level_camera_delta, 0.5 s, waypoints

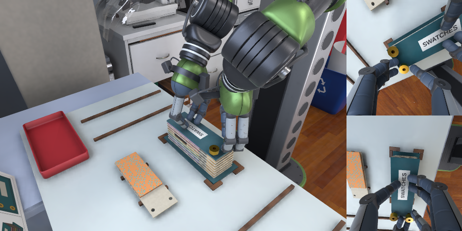R 27 353 451, 0 100 0, 69 0 73, 13, tips 0 -16 144, 12 15 145, -12 15 145. L 106 349 380, 0 100 1, -4 -1 100, 23, tips 0 21 145, 12 -20 146, -12 -20 147. Base. Camera 446, -2 60 80, 100 3 0

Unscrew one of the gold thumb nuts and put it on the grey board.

R500503501500500500504t500498500i500502501m500502501 L501500500500502499489t500495500i500505500m500505500 B500500500
